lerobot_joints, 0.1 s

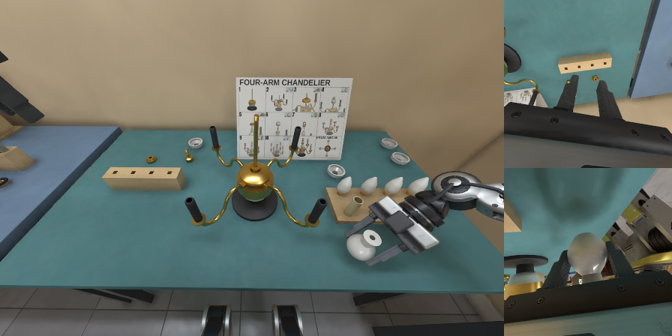R joints 85 86 -114 116 -53 63 -101, 263 -253 66, -25 67 -70, -94 -35 0, 55. L joints 140 73 -105 113 -75 109 20, 363 352 354, 20 9 -98, 32 94 15, 30. Torso joints 361. Base. Head 0 46. Camera 121 0 475, 70 0 -72, 0 -100 0
{"right_j1.pos": 85.0, "right_j2.pos": 85.6, "right_j3.pos": -114.4, "right_j4.pos": 115.8, "right_j5.pos": -52.9, "right_j6.pos": 63.1, "right_j7.pos": -100.9, "right_grip.pos": 50, "left_j1.pos": 139.8, "left_j2.pos": 72.9, "left_j3.pos": -105.1, "left_j4.pos": 112.9, "left_j5.pos": -75.2, "left_j6.pos": 108.7, "left_j7.pos": 20.0, "left_grip.pos": 28, "t1.pos": 360.9, "forward.pos": 0.0, "left.pos": 0.0, "turn_left.pos": 0.0, "pan.pos": -0.1, "tilt.pos": 45.8}

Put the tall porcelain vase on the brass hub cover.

{"right_j1.pos": 89.6, "right_j2.pos": 87.2, "right_j3.pos": -108.5, "right_j4.pos": 119.1, "right_j5.pos": -51.3, "right_j6.pos": 69.7, "right_j7.pos": -93.2, "right_grip.pos": 41, "left_j1.pos": 139.8, "left_j2.pos": 72.9, "left_j3.pos": -105.1, "left_j4.pos": 112.9, "left_j5.pos": -75.2, "left_j6.pos": 108.7, "left_j7.pos": 20.0, "left_grip.pos": 28, "t1.pos": 361.0, "forward.pos": -0.1, "left.pos": 0.0, "turn_left.pos": 0.0, "pan.pos": 0.0, "tilt.pos": 45.7}
